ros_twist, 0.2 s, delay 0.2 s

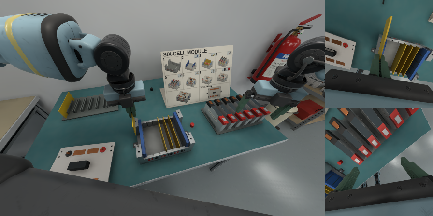R 501 -297 162, -1 0 -100, -12 -99 1, 110. L 420 163 166, -1 1 -100, 40 -92 -1, 2. Base. Head 9 48. Camera 185 12 475, 66 11 -74, 16 -99 0

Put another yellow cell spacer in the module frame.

right_twist: {linear: {x: 0.000, y: 0.000, z: 0.000}, angular: {x: 0.00, y: 0.00, z: 0.00}}
right_gripper: {position: 0.110}
left_twist: {linear: {x: -0.040, y: -0.145, z: -0.063}, angular: {x: 0.00, y: 0.00, z: 0.00}}
left_gripper: {position: 0.000}
cmd_vel: {linear: {x: 0.000, y: 0.000}, angular: {z: 0.00}}
head: {pan: 0.00, tilt: 0.00}
